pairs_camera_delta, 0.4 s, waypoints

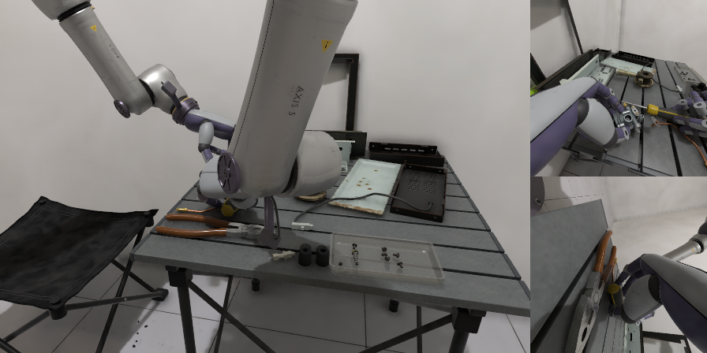R -58 46 645, 7 35 94, -96 -25 16, 28, tips 14 29 137, 25 79 138, 5 68 138, -11 31 88. L -79 -15 770, 20 95 -23, -95 13 -28, 30, tips 18 -30 136, 25 -74 137, 5 -79 138, -11 -28 70. Camera 320, -1 -91 -40

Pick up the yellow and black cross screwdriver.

R: position x=-1 y=+3 z=+1 rotation rx=-0.3 ry=+0.1 rz=+0.2 grip=-19 thumb thumb_x=+3 thumb_y=+13 thumb_z=-3 index index_x=-1 index_y=-7 index_z=-1 middle middle_x=+0 middle_y=-5 middle_z=-3 ring ring_x=+0 ring_y=-1 ring_z=-6 | L: position x=-1 y=+5 z=+0 rotation rx=-0.5 ry=+0.2 rz=+0.2 grip=-15 thumb thumb_x=-4 thumb_y=-21 thumb_z=-6 index index_x=+0 index_y=+7 index_z=-1 middle middle_x=+0 middle_y=+16 middle_z=-5 ring ring_x=+0 ring_y=+0 ring_z=+0
